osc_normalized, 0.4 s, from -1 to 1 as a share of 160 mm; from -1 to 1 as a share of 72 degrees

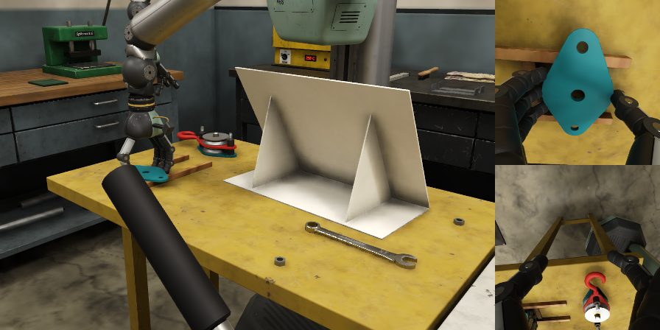R 461 -299 1002, 0 0 -100, -94 -33 0, 72, tips 0 -46 145, 23 103 129, 0 44 147, -23 102 129. L 576 71 885, 0 0 -100, 93 36 0, 80, tips 0 49 145, 23 -42 146, 0 -48 147, -23 -43 146. Base. Camera 864 1139 1263, -44 -84 -32, -89 46 0

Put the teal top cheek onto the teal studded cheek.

[0.000, 0.000, 0.000, 0.000, 0.000, 0.000, -0.14, 0.000, 0.000, 0.000, 0.000, 0.000, 0.000, 0.000, 0.000, 0.000, 0.000, 0.000, 0.000, -0.001, 0.004, 0.029, 0.000, 0.000, 0.000, -0.03, 0.000, 0.000, 0.000, 0.000, 0.000, 0.000, 0.000, 0.000, 0.000, 0.000, 0.000, 0.000, 0.000, 0.000, 0.000]
